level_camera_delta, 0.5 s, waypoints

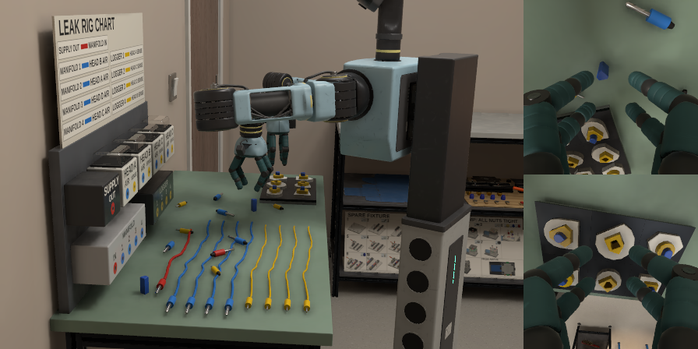R 53 437 1855, 1 100 0, -9 0 100, 34, tips 19 -25 131, 19 25 131, -19 25 131, -19 -25 131. L -22 466 1679, 1 100 4, -94 0 33, 32, tips 19 25 131, 19 -24 131, -19 -24 131, -19 24 131. Base. Camera 542, 0 25 97, 100 -2 0

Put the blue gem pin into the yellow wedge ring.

R450539348498407501499t500500500i500500500m500500500r500500500 L437501338502456500501t500500500i500500500m500501499r500500500 B500500500
